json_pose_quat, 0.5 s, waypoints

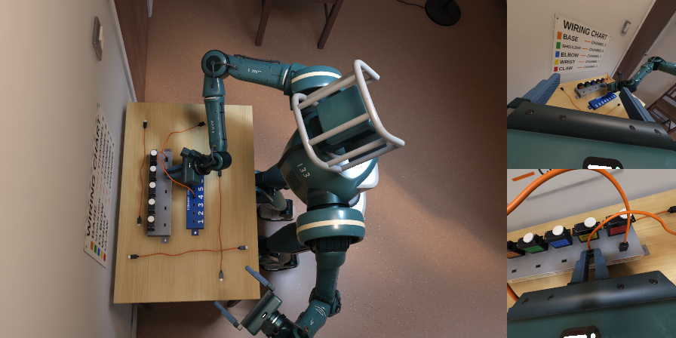R 493 -62 49, 79 0 -62, -1 -100 0, 12. L 309 349 305, 71 -70 -12, -69 -72 10, 110. Base. Camera 422 465 1505, -14 -35 -93, -99 5 13
{"right": {"position": [0.493, -0.062, 0.049], "rotation": [0.000, 0.899, -0.005, 0.439], "gripper": 0.012}, "left": {"position": [0.309, 0.349, 0.305], "rotation": [0.284, 0.706, -0.247, 0.600], "gripper": 0.110}, "base": [0.000, 0.000, 0.000]}

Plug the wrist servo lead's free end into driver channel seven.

{"right": {"position": [0.489, -0.059, 0.049], "rotation": [-0.004, 0.900, -0.004, 0.437], "gripper": 0.027}, "left": {"position": [0.309, 0.349, 0.306]}, "base": [-0.001, 0.000, 0.000]}
